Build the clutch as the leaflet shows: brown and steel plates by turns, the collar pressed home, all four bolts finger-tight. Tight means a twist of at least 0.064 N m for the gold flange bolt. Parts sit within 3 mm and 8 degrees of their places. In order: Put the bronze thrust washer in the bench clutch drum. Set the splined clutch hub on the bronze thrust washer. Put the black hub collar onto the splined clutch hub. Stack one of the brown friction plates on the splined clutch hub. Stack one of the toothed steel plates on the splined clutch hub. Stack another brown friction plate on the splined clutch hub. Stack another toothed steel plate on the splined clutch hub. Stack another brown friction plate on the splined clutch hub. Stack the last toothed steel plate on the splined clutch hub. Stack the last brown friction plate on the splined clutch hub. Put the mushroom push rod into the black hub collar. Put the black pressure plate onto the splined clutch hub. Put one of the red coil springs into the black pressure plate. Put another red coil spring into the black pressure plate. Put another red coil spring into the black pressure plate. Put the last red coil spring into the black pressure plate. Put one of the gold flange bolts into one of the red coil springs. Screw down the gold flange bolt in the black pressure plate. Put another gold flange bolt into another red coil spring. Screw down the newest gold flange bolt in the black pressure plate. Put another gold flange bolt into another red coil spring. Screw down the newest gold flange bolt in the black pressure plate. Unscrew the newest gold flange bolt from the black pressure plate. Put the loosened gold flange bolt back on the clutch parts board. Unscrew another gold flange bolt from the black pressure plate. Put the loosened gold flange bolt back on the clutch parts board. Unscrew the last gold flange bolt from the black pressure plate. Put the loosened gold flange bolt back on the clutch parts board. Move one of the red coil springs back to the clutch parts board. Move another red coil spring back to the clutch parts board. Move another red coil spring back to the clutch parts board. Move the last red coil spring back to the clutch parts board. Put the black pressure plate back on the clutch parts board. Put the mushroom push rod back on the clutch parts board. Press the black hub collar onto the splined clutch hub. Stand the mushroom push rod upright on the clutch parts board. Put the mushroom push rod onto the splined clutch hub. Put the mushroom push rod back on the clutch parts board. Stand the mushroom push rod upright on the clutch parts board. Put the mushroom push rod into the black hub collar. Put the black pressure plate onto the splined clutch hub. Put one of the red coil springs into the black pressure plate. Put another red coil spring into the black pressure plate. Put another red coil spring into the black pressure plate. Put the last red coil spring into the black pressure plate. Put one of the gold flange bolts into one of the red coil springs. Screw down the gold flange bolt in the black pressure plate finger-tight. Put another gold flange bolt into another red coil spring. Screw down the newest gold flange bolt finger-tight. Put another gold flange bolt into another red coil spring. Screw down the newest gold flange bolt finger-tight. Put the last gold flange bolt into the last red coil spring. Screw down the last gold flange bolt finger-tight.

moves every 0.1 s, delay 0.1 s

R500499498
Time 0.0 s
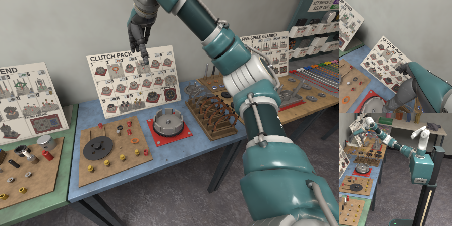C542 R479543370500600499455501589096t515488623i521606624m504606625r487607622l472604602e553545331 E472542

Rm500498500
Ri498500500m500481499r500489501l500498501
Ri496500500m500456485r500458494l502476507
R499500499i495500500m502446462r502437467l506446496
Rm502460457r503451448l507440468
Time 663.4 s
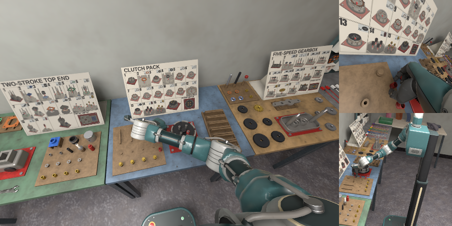C553 R486674348499600502558499581015t515526624i515567625m506544572r491540565l479539559e548619292 E489553

R499486498r499501501
R499477499m500500502
R502470499
R512466497t500501500m500499501
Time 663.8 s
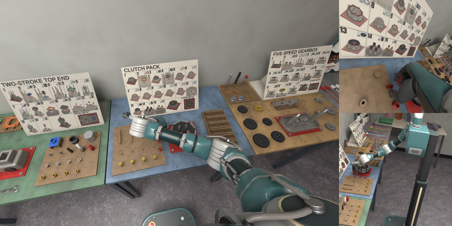C553 R486667348499600502558499582015t515526624i515567625m506544574r490540566l479539559e548619293 E489553

R523465495e525491506
R534470493499500500500
R540476492
R543482490499500499500
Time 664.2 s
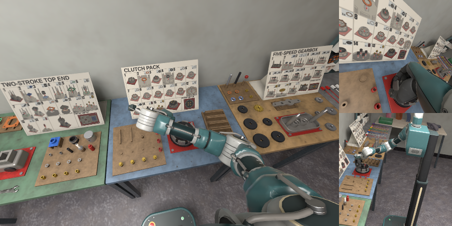C553 R500652346498600502558500582013t515527624i515567625m506543574r490540566l479539559e563615294 E489553

R544487490
R546495491499500499500e544488487
R545501491e544487485
R537509492499499499500e536490484
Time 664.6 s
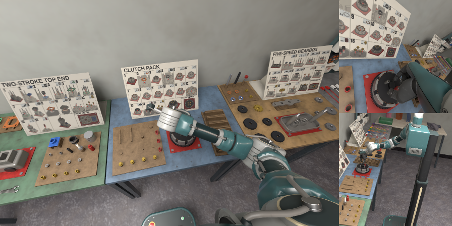C553 R519649342499600501558500582013t515527624i515567625m506543574r490540566l479539559e581611288 E489553

R527514494
R514509497
hold
hold
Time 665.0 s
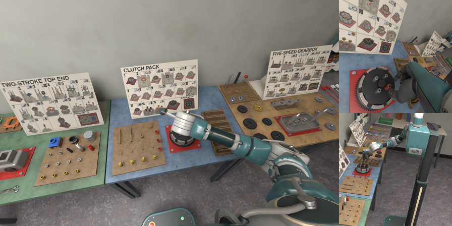C553 R527653340500600500557500582013t515527624i515567625m506543574r490540566l479539559e587609284 E489553

R499500499
hold
R499504499
R499511499
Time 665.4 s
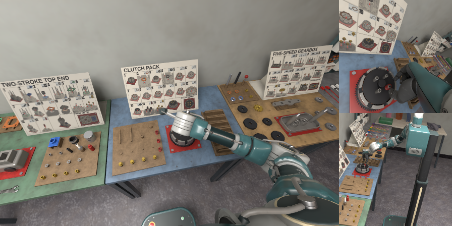C553 R527654340500600500557500582013t515527624i515567625m506543574r490540566l479539559e587609284 E489553

R499514499
R499513499
R499512499
R499510499
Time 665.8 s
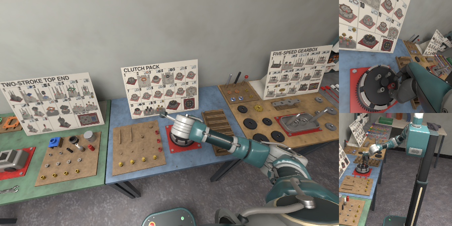C553 R527660340500600500557500582013t515527624i515567625m506543574r490540566l479539559e587611282 E489553

R499507499
hold
hold
Ri500499500
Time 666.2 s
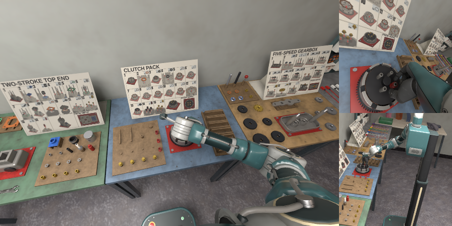C553 R527662340500600500557500582013t515527624i515567625m506543574r490540566l479539559e586611282 E489553

Rt500504500i501495500
hold
Rt500504500i501494500
Rt500504500i500495500
Ri500495500
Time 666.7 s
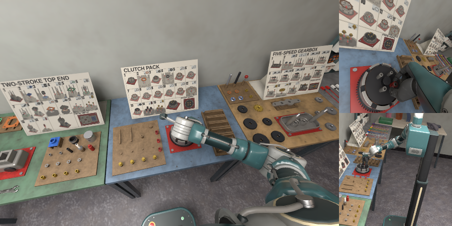C553 R527662340500600500557500582006t515531624i516561626m506543574r490540566l479539559e586611282 E489553

Rt499500500i500498499
Rt500504499i501494498m500500498r500500498l500500499
Rm500500497r500500497l500500498
R499497499t501506499m500500497l501500497
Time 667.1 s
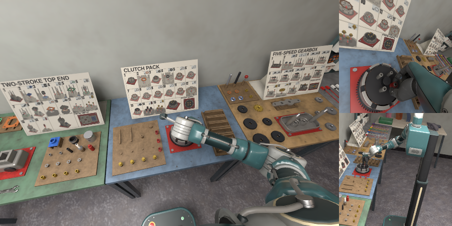C553 R527662340500600500557500582005t515531624i516559625m506543572r490540564l478539558e586611282 E489553

R499494499m500500497r500500497
R499492499m500500497r500500497l501501498
R499491499m500500497r500501498l500501498
R499490499
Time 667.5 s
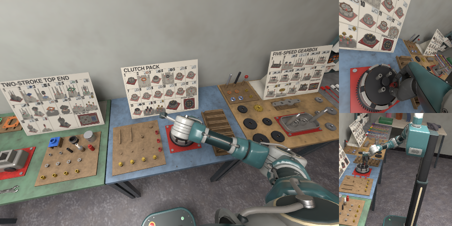C553 R527659340500600500557500582005t515532625i516560625m506544569r490540561l479540555e587611282 E489553

R500490499
R500489499
R499488499e502495505
R493488498e497497507
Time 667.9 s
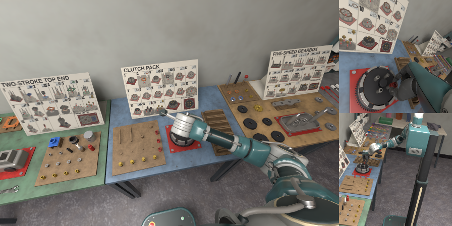C553 R527655340500600500557500582005t515532625i516560625m506543568r490541561l479540555e587610283 E489553

R485489498e489501508
R474488497e479506511
R465487497e470508515
R458490496e463510516
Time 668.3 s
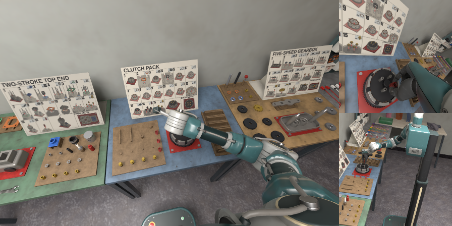C553 R517649340500600500557500582005t515532625i516560625m506543568r490541561l479540555e579612288 E489553

R453496496e458510514
R453505496e457510510
R454514496e459510506
R458521496e462510502
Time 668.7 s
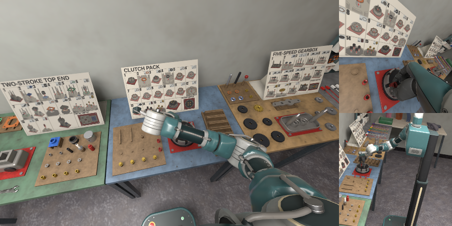C553 R497651339500600500557500582005t515532625i516560625m506543568r490541561l479540555e561616293 E489553

R460526496e464509498
R464531496e467508496
R468534496
R475532497
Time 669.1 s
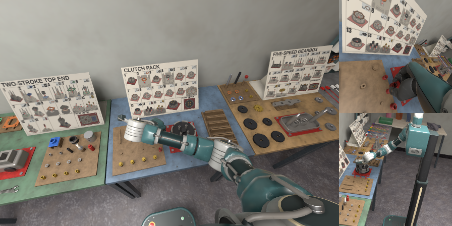C553 R482664338500600500557500582005t515532625i516560625m506543568r490541561l479540555e546620292 E489553

R482528498
R490519499
R496508499
hold
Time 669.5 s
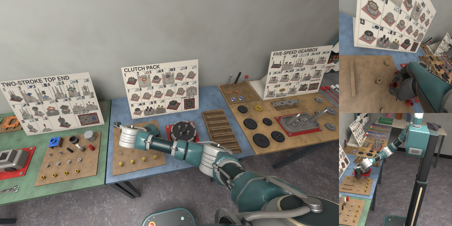C553 R477673338500600500557500582005t515532625i516560625m506543568r490541561l479540555e541621290 E489553

hold
hold
R499501499
R499503499499500499500
R499504499498500499500
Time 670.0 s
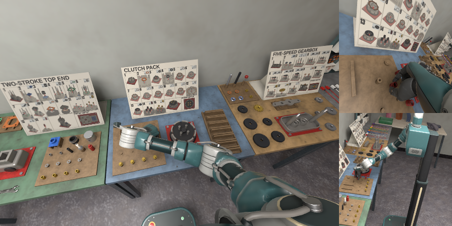C553 R477673338500600500557500582005t515532625i516560625m506543568r490541561l479540555e541622290 E489553

R499504499
R499504499
R500504499
hold
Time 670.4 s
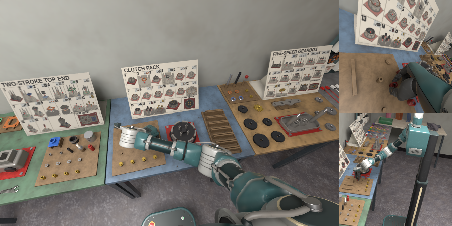C553 R477675338501600498557501582005t515532625i516560625m506543568r490541561l479540555e540622289 E489553

R499499499
R499499499
hold
hold
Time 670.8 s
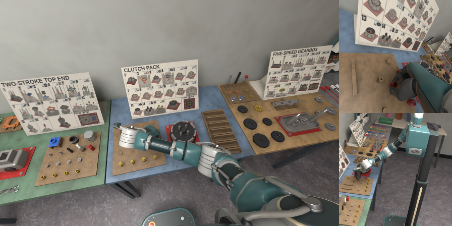C553 R477675338501600498557501582005t515532625i516560625m506543568r490541561l479540555e540622289 E489553

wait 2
Rt500504499i500497500r500500499
Rt500501500i500499500r500500499
R500499499t500499500i500501500r500500501
Rt500498500r500500501
Rt500498500i500502500
Rt500498500i500503500
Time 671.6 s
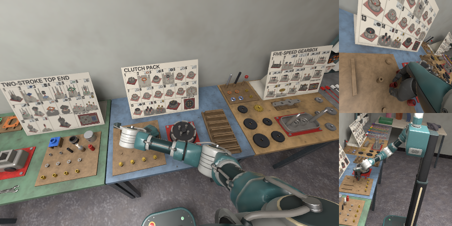C553 R477675338501600498557501582007t515530625i516561626m506543568r490541561l479540555e540622289 E489553

Rt500495500i499507500m500500501r500500501l500500501
Rt500491500i499510500m500500502r500500502l500500502
Rt500493500m500500502l500499504
Rm500500502r500500502l501499503
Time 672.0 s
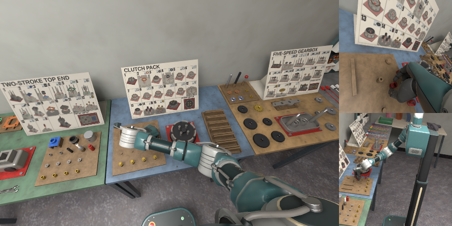C553 R477675338501600498557501582016t515525625i515568626m507543569r490541562l478540556e540622289 E489553

Rm500500502r500500502l500500502
Rm500500502r500500502l500500501
Rm500500502r500500502
Rm500500502
Rm500500502
R499499499
R499497499
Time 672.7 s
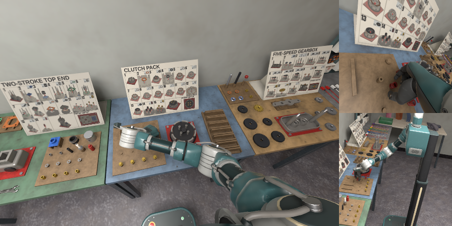C553 R477675338501600498557501582022t515521625i515572626m507543573r490541566l478539559e540622289 E489553

R499492499
R500486499
R500478499
R503471500500499500500
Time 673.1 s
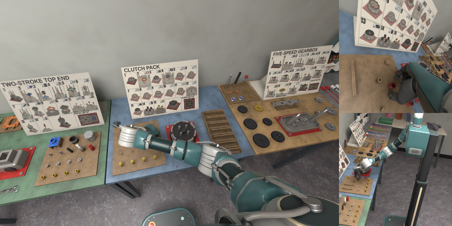C553 R477670338501600498557501582022t515521625i515572626m507543574r490541566l478539559e541621290 E489553

R514469502500491500500
R528471503500483500500e544488511
R540478505500480500500e558485508
R545485506500479500500e564482501
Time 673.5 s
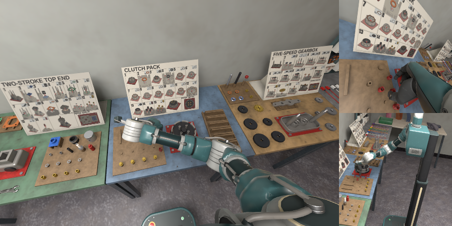C553 R486658339501600499543501590022t515521625i515572626m507543574r490541566l478539559e558616294 E489553

R547489506500478500500e566478496
R547489506500478500500e566474491
R547489506500478500500e564469487
R545491506501479501500e559465484
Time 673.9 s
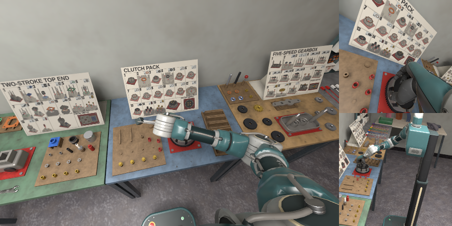C553 R506653342501600499511501599022t515521625i515572626m507543574r490541566l478539559e585606290 E489553

R539499505501480501500
R530506503500482500500
R515505501500490500500
hold
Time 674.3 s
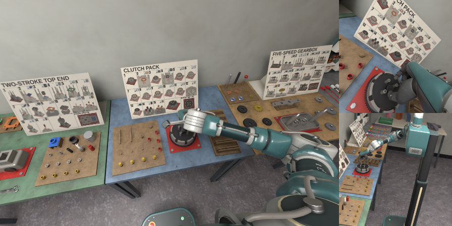C553 R521653344500600500484500599022t515521625i515572626m507543574r490541566l478539559e600595284 E489553

hold
R499499499500500500500
hold
hold
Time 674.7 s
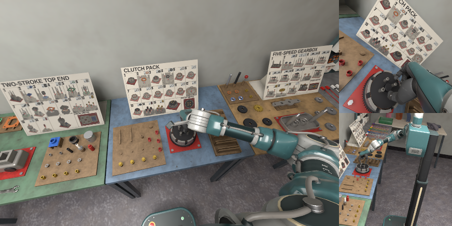C553 R521653344500600500483500599022t515521625i515572626m507543574r490541566l478539559e600595284 E489553

R499508499
R499515499
R499517499
R500514499
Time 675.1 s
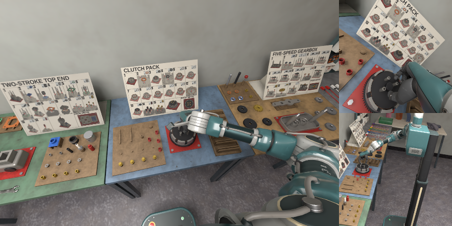C553 R521657344500600500483500599022t515521625i515572626m507543574r490541566l478539559e599596283 E489553

R500512499
R499509499
R499505499
hold
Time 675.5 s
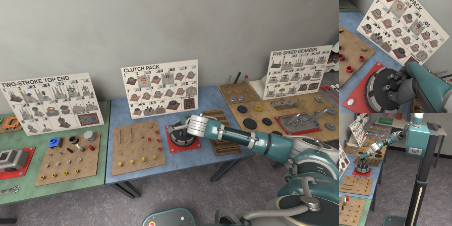C553 R521662344500600500483500599022t515521625i515572626m507543574r490541566l478539559e598599282 E489553

R499500499
hold
Rt500505500i500495500
Rt500507500i500493500
Rt500507500i500493500
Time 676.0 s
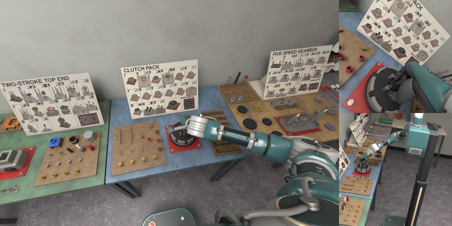C553 R521663344500600500483500599016t515525625i515568626m507543574r490541566l478539559e598599282 E489553

Rt500506499i500493499
Rt500502499i500497499
Rt500506498i501493498
Rt501511497i502488497m500500497r500500497l501501498
Rt501515496i502486496
R499498499m500500497r500500497l501501497
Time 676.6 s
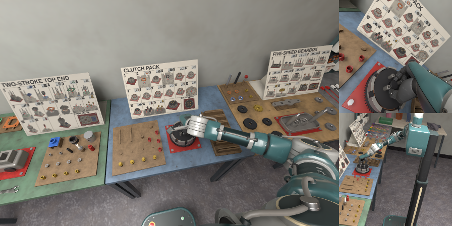C553 R521663344500600500483500599012t515527624i515565625m507543573r490541565l479539559e598599282 E489553

R499496499m500500497r500500497
R499493499m500500497l500500498
R500491499m500500497r500500497l500500498
R500490499
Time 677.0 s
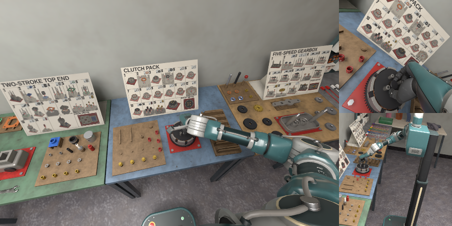C553 R521661344500600500483500599011t515528624i515564625m507543569r490541561l479540556e599598282 E489553

R499489499m500500497r500500497l500501498
R499488499
R499488499m500500497r500501498l500501498
R500487499
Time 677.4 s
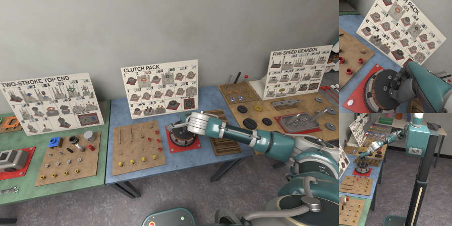C553 R521656344500600500483500599011t515528624i515564625m507543565r490541558l478541553e599597283 E489553

R500486498
R498486499m500501499r499501499l500501499
R489489499e496498508
R479492499
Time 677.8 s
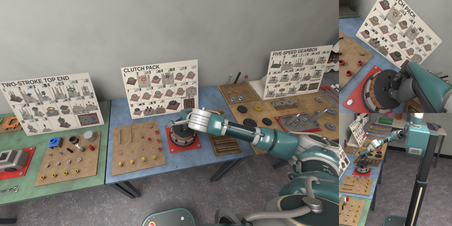C553 R521651344500600500483500599012t515528624i515564625m507544563r490542557l478542552e599595285 E489553

R467493499
R458494499
R452497499
R450500499
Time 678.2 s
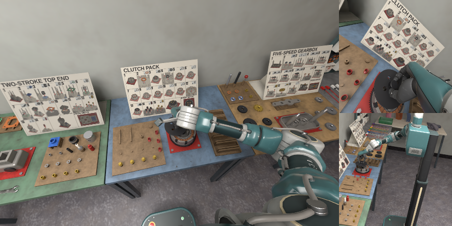C553 R508649344500600500483500599012t515528624i515564625m507544563r490542556l478542551e590600290 E489553

R449502499e457514517
R450504499e456511516
R451506500e456511512
R451509499e455511508
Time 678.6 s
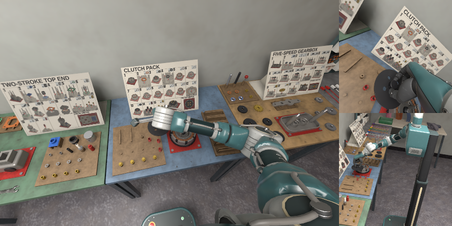C553 R485650345500600499483501599012t515528624i515564625m507544563r490542556l478542551e567608299 E489553

R451511499e455509506
R452514498e455508503
R453515499e456506501
R453517499e455504499
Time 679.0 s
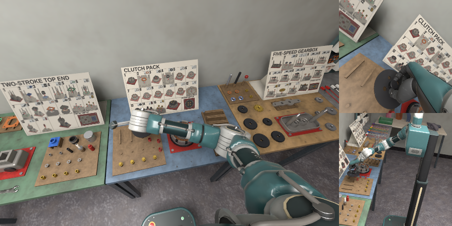C553 R464656345500600499483501599012t515528624i515564625m507544563r490542556l478542551e547611301 E489553

R456520499e457503497
R460522499
R470523499
R479521499
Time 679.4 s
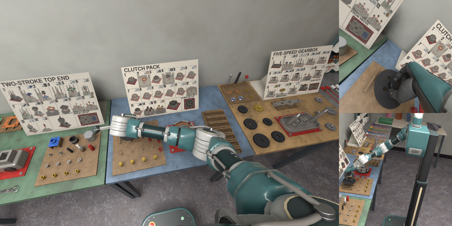C553 R448664346500600499483501599012t515528624i515564625m507544563r490542556l478542551e533612300 E489553

R490513499
hold
hold
hold
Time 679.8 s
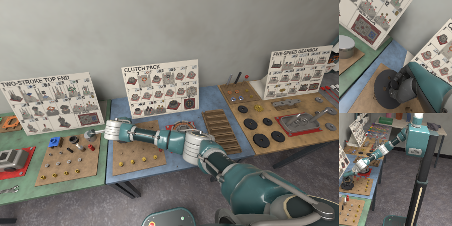C553 R443670346500600499483501599012t515528624i515564625m507544563r490542556l478542551e527613298 E489553

R500500500501499500500
R500502500
R501503499501500500500
R501504499
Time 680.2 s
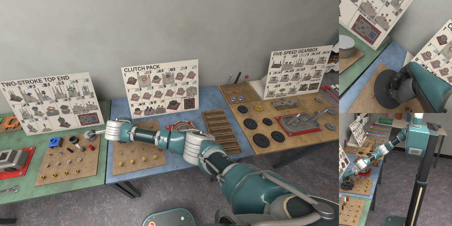C553 R443671346500600500482500598012t515528624i515564625m507544563r490542556l478542551e527613298 E489553

R500504499
R499504499
R499503499
R500502499
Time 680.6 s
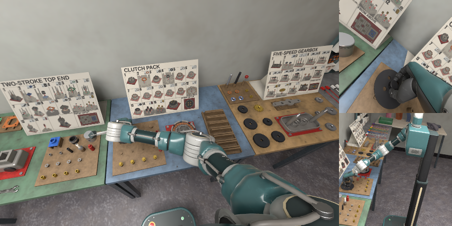C553 R443672346500600501482499598012t515528624i515564625m507544563r490542556l478542551e527614297 E489553

R500499499
hold
hold
hold
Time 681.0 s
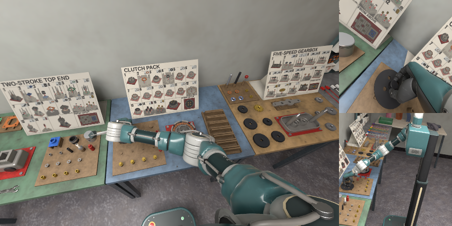C553 R443672346500600501482499598012t515527624i515565625m507544563r490542556l478542551e527614297 E489553

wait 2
Rt501507498i501493498
Rt501500500i500499500
R500498499t500499500i500501500
R500496499t500499500i500502500
R500493499t500498500i500502500
R500489499t500497500i500502500
R500485499t500495500i500505500m500499504r500500502l501498502
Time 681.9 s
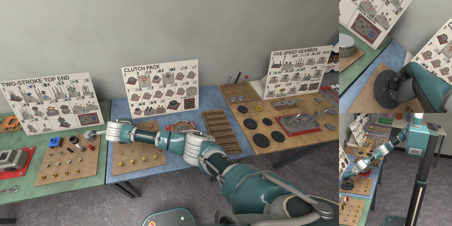C553 R443670346500600501482499598016t515525624i515567626m507544563r490542556l478542551e528613298 E489553

R500483499t500497500m500500506r500498506l500499503
R500489499m499500507l501498505
Rm499500506r500499503l500499503
R499499499m500500505r500500502
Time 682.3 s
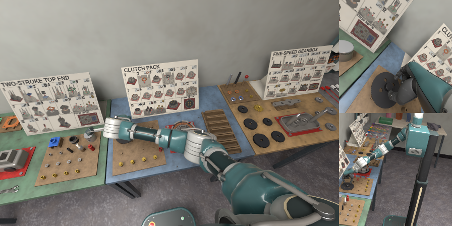C553 R443665346500600501482499598021t515522624i515572626m507544569r490540561l478541555e528612299 E489553

Rm500500503r500500502l500500502
Rm500500502
Rr500500502
R508493499t500505500i500494500r500500502l501499502
